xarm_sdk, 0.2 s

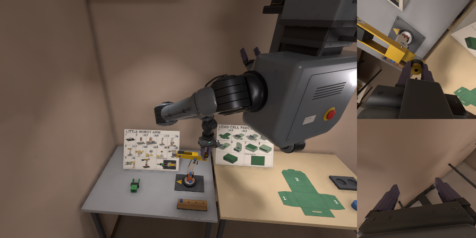R 502 -247 840, 68 0 73, 0 100 0, 94. L 358 89 275, 2 3 -100, -7 -100 -3, 29. Base. Camera -361 591 1017, 79 -35 -50, -40 -92 1
right.set_servo_cartesian([502.4, -247.4, 840.4, 0.3, 43.0, 0.1])
right.set_gripper_position(850)
left.set_servo_cartesian([357.6, 89.1, 274.7, -178.4, -1.0, -4.0])
left.set_gripper_position(266)
base.move(0.0, 0.0, 0.0)

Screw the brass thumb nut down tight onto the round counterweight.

right.set_servo_cartesian([502.4, -247.4, 840.6, 0.3, 43.0, 0.1])
left.set_servo_cartesian([358.0, 89.3, 274.7, -178.3, -0.9, -4.0])
left.set_gripper_position(186)
